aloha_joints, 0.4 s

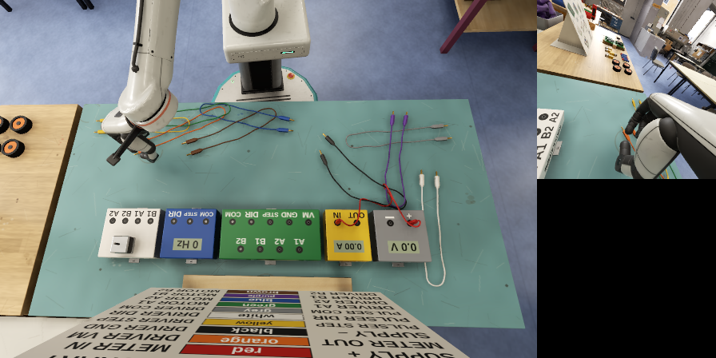R joints 21 26 96 -63 78 105, 560 -336 91, 14 -7 -99, -57 -82 -2, 5, tips 24 47 155, 25 86 157, 9 62 105, -14 57 94, -30 55 85. Torso joints 495. Base. Camera 896 23 774, -32 -2 -95, 7 100 -5
[0.359, 0.453, 1.684, -1.097, 1.355, 1.834, 0.04, 0.024, 0.047, 0.155, 0.025, 0.086, 0.157, 0.009, 0.062, 0.105, -0.014, 0.057, 0.094, -0.030, 0.055, 0.085, 0.495, 0.000, 0.000, 0.000]

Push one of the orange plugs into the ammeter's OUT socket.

[0.391, 0.498, 1.611, -1.142, 1.582, 2.064, 0.04, 0.024, 0.048, 0.155, 0.025, 0.085, 0.157, 0.009, 0.062, 0.105, -0.014, 0.057, 0.094, -0.030, 0.055, 0.085, 0.495, 0.000, 0.000, 0.000]
